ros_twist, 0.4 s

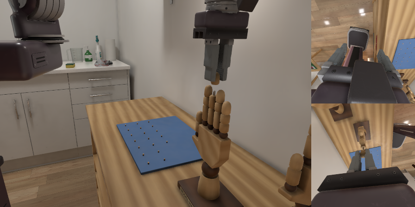R -126 -611 315, 1 1 -100, -24 97 1, 16. L 345 -48 276, 0 0 -100, 0 -100 0, 94. Base. Camera -555 -450 394, 95 -7 -31, -8 -100 0

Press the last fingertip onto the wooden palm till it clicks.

right_twist: {linear: {x: -0.005, y: -0.001, z: -0.012}, angular: {x: 0.00, y: 0.00, z: 0.00}}
right_gripper: {position: 0.000}
left_twist: {linear: {x: 0.001, y: 0.000, z: 0.000}, angular: {x: 0.00, y: 0.00, z: 0.00}}
left_gripper: {position: 0.094}
cmd_vel: {linear: {x: 0.000, y: 0.000}, angular: {z: 0.000}}
